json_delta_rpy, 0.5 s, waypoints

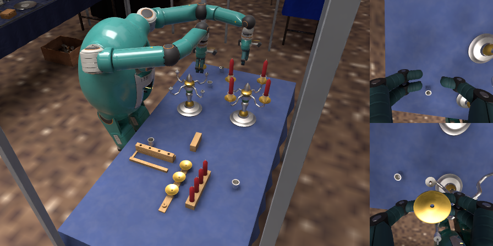R 354 212 974, 0 1 -100, 16 -99 -1, 33, tips 0 -27 129, 12 23 131, -12 23 131. L 545 389 966, 0 0 -100, 12 -99 0, 30, tips 0 24 129, 12 -23 130, -12 -23 130. Base. Camera 858 -1177 1883, -30 69 -66, 92 39 -2

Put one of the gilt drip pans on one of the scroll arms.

{"right": {"position": {"x": -1.2, "y": 0.7, "z": -0.6}, "rotation": {"roll": 0.1, "pitch": 0.0, "yaw": -0.1}, "grip": 0.27, "thumb": {"thumb_x": 0.0, "thumb_y": -1.0, "thumb_z": 0.0}, "index": {"index_x": 0.0, "index_y": 0.9, "index_z": 0.0}, "middle": {"middle_x": 0.0, "middle_y": 1.0, "middle_z": 0.0}}, "left": {"position": {"x": -0.1, "y": 0.2, "z": -0.2}, "thumb": {"thumb_x": 0.0, "thumb_y": -0.2, "thumb_z": 0.0}, "index": {"index_x": 0.0, "index_y": 0.3, "index_z": -0.1}, "middle": {"middle_x": 0.0, "middle_y": 0.3, "middle_z": -0.1}}}
